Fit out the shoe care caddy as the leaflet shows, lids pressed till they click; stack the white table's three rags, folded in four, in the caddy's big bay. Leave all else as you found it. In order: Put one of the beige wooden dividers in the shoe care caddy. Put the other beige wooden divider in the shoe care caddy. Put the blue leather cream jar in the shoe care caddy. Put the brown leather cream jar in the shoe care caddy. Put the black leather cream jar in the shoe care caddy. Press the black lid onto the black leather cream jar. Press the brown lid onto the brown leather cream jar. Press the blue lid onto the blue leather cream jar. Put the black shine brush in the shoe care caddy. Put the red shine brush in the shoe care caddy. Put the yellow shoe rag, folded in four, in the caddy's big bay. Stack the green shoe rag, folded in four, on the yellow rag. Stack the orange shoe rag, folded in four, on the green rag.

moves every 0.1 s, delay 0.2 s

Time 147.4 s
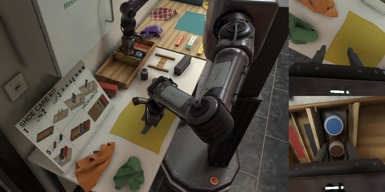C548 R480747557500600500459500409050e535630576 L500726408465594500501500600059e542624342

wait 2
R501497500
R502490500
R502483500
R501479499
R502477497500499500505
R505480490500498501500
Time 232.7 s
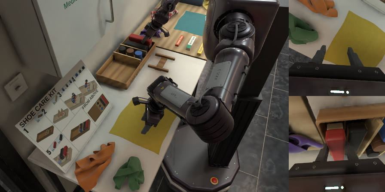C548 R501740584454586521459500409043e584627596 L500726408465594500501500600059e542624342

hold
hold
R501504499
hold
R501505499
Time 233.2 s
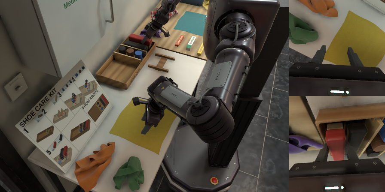C548 R501740584453586520459499409043e584627596 L500726408465594500501500600059e542624342

R501506499
R501500500500500500500
hold
hold
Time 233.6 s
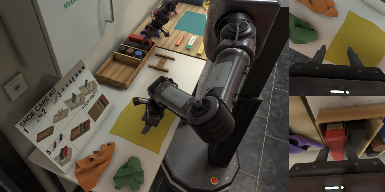C548 R501740584453586520459499409043e584627596 L500726408465594500501500600059e542624342

hold
hold
hold
R502499500501500498500
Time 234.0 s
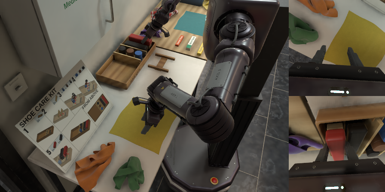C548 R501740584453586520459499409043e584627596 L500726408465594500501500600059e542624342

R502498501
R502498501501499499500
R503498502
R502499501
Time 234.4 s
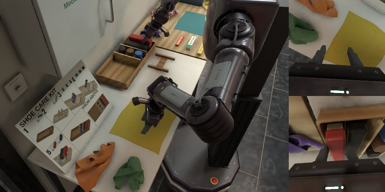C548 R501740584455587521459500409043e584627596 L500726408465594500501500600059e542624342

R501501500
R500502500
R501502500
R501502499
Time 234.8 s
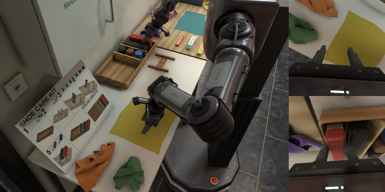C548 R502740585455587521459501409043e584627596 L500726408465594500501500600059e542624342

R501502499
hold
hold
hold
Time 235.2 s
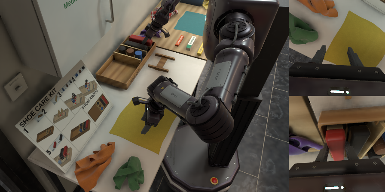C548 R502742585455587521459501409043e584628596 L500726408465594500501500600059e542624342

R500499499
R500499498
R500499497
R499499496
hold
R500500498
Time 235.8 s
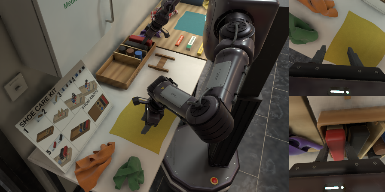C548 R501742584455587521459501409043e583628596 L500726408465594500501500600059e542624342

hold
hold
hold
hold
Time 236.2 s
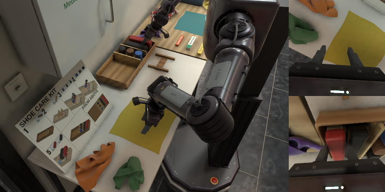C548 R501742584455587521459501409043e583628596 L500726408465594500501500600059e542624342

R501499499
R501500499
R501501499
R501501499
R501501499
R501501499
R501501499
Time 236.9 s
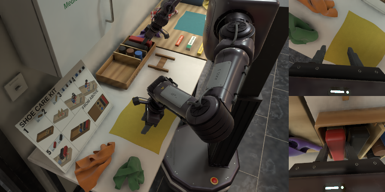C548 R501743584455587521459501409043e583629596 L500726408465594500501500600059e542624342

R501501499
R501502500
R501502500
hold
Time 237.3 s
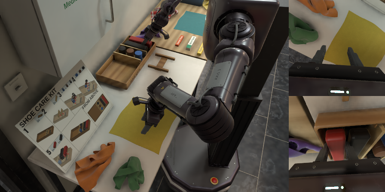C548 R501744584455587521459501409043e582629596 L500726408465594500501500600059e542624342

R501500499
R501501500
R501502500
R501503500
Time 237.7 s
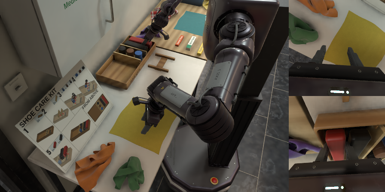C548 R501744584455587521459501409043e582630595 L500726408465594500501500600059e542624342

R501499500500500500500
hold
hold
hold
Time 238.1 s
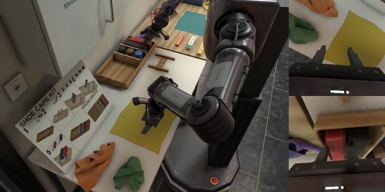C548 R501745584454587521459500409043e582630595 L500726408465594500501500600059e542624342

hold
hold
R501499499500501499515
R501499499500501499504
hold
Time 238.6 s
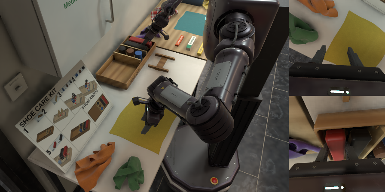C548 R501745584454587521459500409043e582630595 L500726408465594500501500600059e542624342

hold
hold
R502500502501500499500
hold
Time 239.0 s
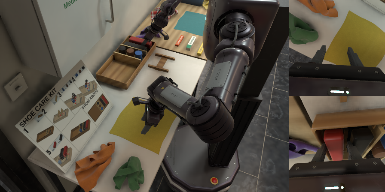C548 R501744583455587521459500409056e582630595 L500726408465594500501500600059e542624342

hold
hold
hold
hold
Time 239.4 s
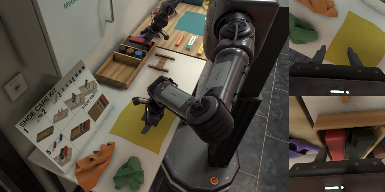C548 R501745584456587521459501409047e582630595 L500726408465594500501500600059e542624342

R501498500
R501497500
R501494499
R501490499
R501486500
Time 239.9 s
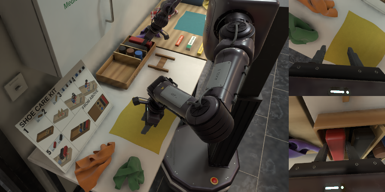C548 R501744584456587521459501409047e582630595 L500726408465594500501500600059e542624342

R501484499500500499500
R503483496498500497500
R506482495497500494500
R508481492496500492500
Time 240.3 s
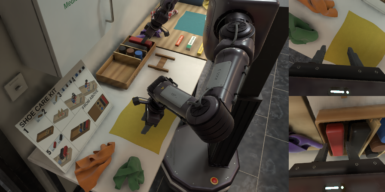C548 R501738583457588521459501409047e584627596 L500726408465594500501500600059e542624342

R509480492496500491500
R509482492497500491500
R508485494497501493500
R505490496498501496500
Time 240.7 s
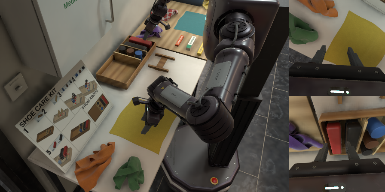C548 R505730580467593515459501409047e585623596 L500726408465594500501500600059e542624342

R503496498499500498500
hold
hold
B500501499
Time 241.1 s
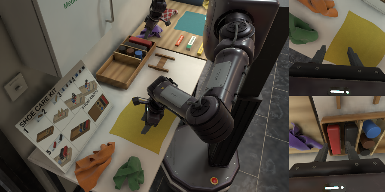C548 R506726579473595513459501409047e585623596 L500726408465594500501500600059e542624342

R501499500 B500507492
B500519478
B501533463
B502544451
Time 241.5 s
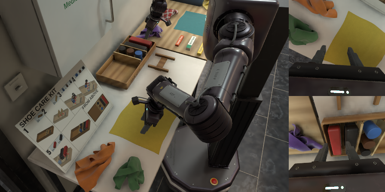C548 R508727579473595513457500410047e586623595 L499726409465594500503501600059e541624341

B502551442
B502555437
B503555437
B503551442
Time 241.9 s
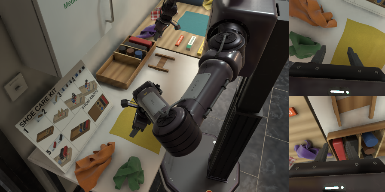C548 R524726571476595518443501418047e602623578 L488726404466594506519500598059e521624332

B502544450
B501534460
B500522474
hold
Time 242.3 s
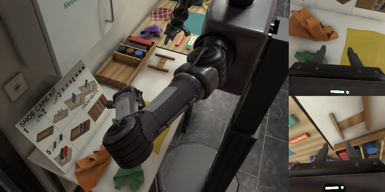C548 R539726560479595522430501429047e618623552 L475726402468594512535500594059e494624326

hold
hold
hold
hold
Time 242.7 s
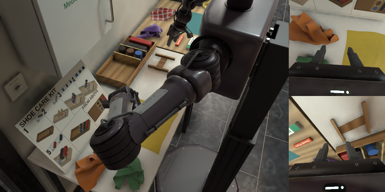C548 R542726559480595522428501431047e622623546 L473726403468594513538500592059e487624325

hold
hold
hold
hold
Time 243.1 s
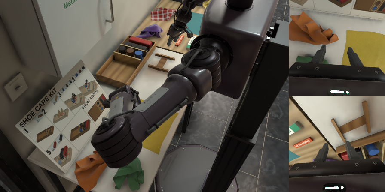C548 R542726559480595522428501431047e622623546 L473726402468594513538500592059e487624325

R501500499500499500500
R501500496500498500500 L502500499500499500500
R500500488500495499500 L504501498500497498500
R500500480500491498500 L507502498500494497503
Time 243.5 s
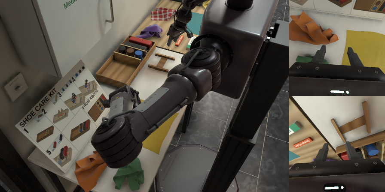C548 R542726558479595522429501430047e622623546 L473726403468594513538500593059e487624325

R500501473500487497500 L510503497500491496500
R500502470500485496500 L512504497500489495496
R499503468500485496500 L513504497500488495500
R500503468500485496500 L514504497500488494500
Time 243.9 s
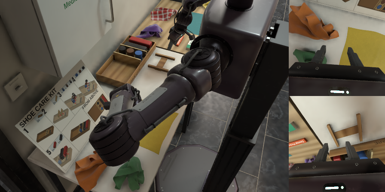C548 R541727549480596519441503420047e621623546 L476727402472595509528499596059e485625327

R500502468500484496500 L515505497500488494496
R500502468499484496503 L515505497500488494500
R500502468499485497500 L514504497500488494496
R500502468500485497500 L514504498500488494500
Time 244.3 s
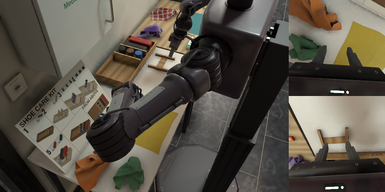C548 R541728535482597514462506408047e618626547 L483729401479598505509497600055e483627330

R500502468500484496496 L514504498500488494496
R500502468500484496500 L514504497500487494500
R500502469500485496500 L514504497500487494500
R501503468500485496505 L515504498500488494496
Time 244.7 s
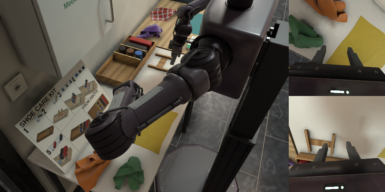C548 R541729521484598509486507401050e613631547 L489731400488599502489497599052e482629333

R500502468500484496500e477514501 L515504498500488494500
R500502469500484496500e474513500 L514504498500488495500
R500503469499485496500 L512505498500489496500
R501503470499485497500 L511505499500489497500
